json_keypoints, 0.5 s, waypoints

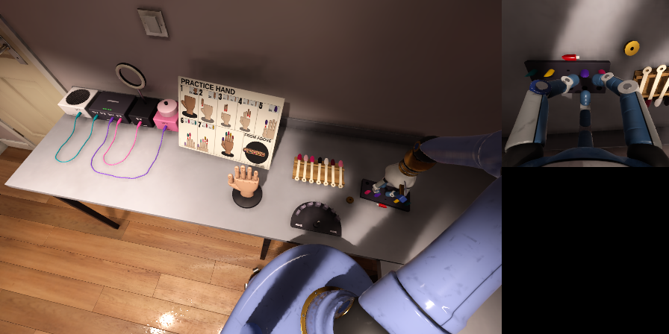R 553 -28 81, 0 -1 -100, 28 96 -1, 23, tips 0 -20 147, 17 10 147, -17 9 147. Base. Head 33 59. Camera -3 188 825, 43 28 -86, 55 -84 0
{"arm": {"points": [553.5, -27.4, 200.6, 547.4, -48.9, 80.7, 559.6, -7.2, 80.5], "thumb": [0.0, -19.8, 146.6], "index": [17.4, 9.9, 146.6], "middle": [-16.9, 9.5, 146.7]}, "base": [0.0, 0.0, 0.000], "head": [0.576, 1.032]}

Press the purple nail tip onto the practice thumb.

{"arm": {"points": [554.2, -29.5, 171.2, 548.3, -50.4, 51.2, 560.8, -8.8, 51.2], "thumb": [0.0, -20.1, 146.3], "index": [17.4, 10.2, 146.2], "middle": [-17.2, 9.6, 146.8]}, "base": [0.0, -0.1, 0.000]}
